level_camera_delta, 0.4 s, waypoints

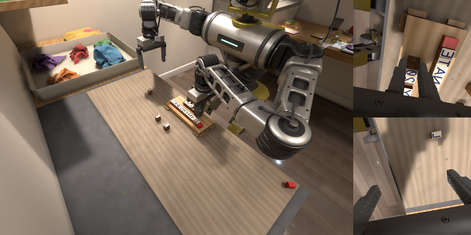R -105 381 713, 0 100 0, -78 0 -63, 110. L 101 462 466, 0 100 0, -77 0 -63, 19. Base. Camera 513, 1 73 68, 100 -2 0

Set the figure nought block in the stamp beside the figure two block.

R500500500500500500500 L499500501500500500481 B500500500
